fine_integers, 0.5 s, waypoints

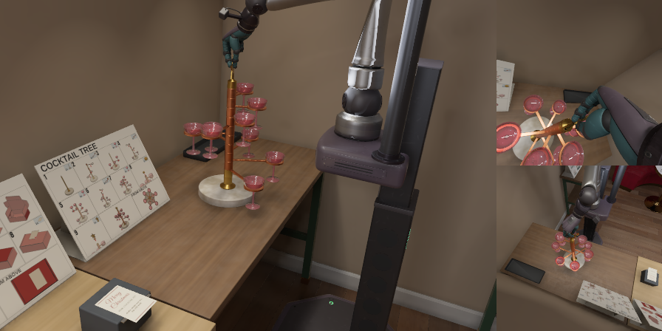R 510 12 492, 1 0 -100, 85 -53 1, 0, tips 6 36 123, 20 42 121, 4 58 126, -10 43 56, -22 41 51. Base. Camera -151 1326 775, 37 -84 -41, -90 -42 6
50983,1230,49174,27457,15239,176,0,560,3618,12316,2048,4232,12136,394,5828,12647,-997,4300,5575,-2171,4140,5125,0,0,0

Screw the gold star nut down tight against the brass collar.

50554,800,49181,27635,14994,-4,5680,1384,553,12331,2261,8813,12335,752,8854,12392,-994,4098,6190,-2171,4040,5427,-6,-17,-8
